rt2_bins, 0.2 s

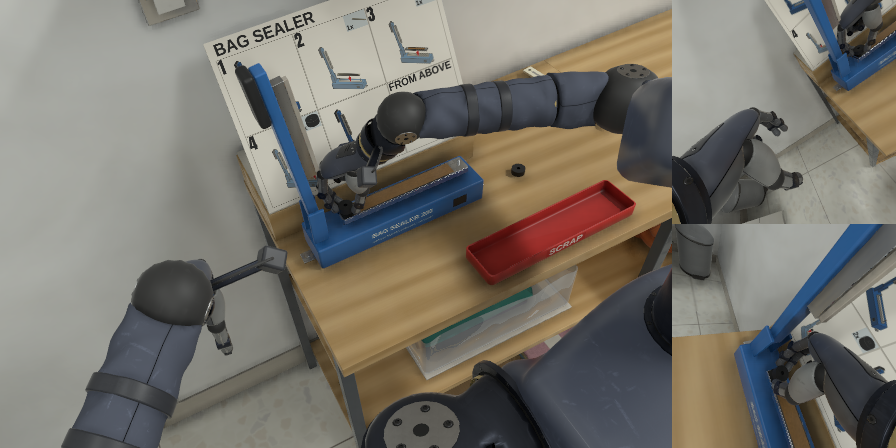R 579 96 90, 0 -1 -100, 73 69 0, 20, tips 16 30 124, 24 65 125, 6 64 125, -10 40 62, -21 39 56. L 396 358 185, 0 0 -100, -100 0 0, 70, tips 15 -4 125, 24 -89 126, 6 -89 125, -10 -40 66, -22 -39 60. Base. Camera -74 310 810, 64 -19 -74, -41 -90 -12

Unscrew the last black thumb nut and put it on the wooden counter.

0 128 128 128 128 127 130 196 128 124 128 128 130 128 128 130 128 128 127 129 128 128 128 128 128 128 128 128 128 68 128 128 128 128 128 128 128 128 128 128 128 128 128 128 128 128 128 128
